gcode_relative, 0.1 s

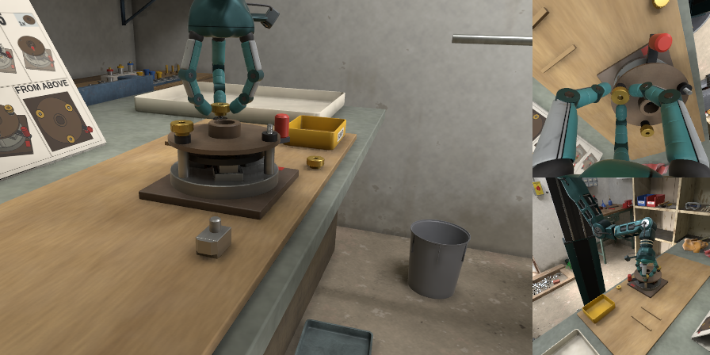R 474 210 121, 0 1 -100, -74 67 1, 33, tips 0 -26 152, 19 11 151, -23 13 153. Base. Camera 21 681 237, 58 -74 -34, -78 -62 2

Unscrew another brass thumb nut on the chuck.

G91 G1 X0.1 Y0.4 Z0.4 A-0.2 B-0.2 C-9.8 S35.7
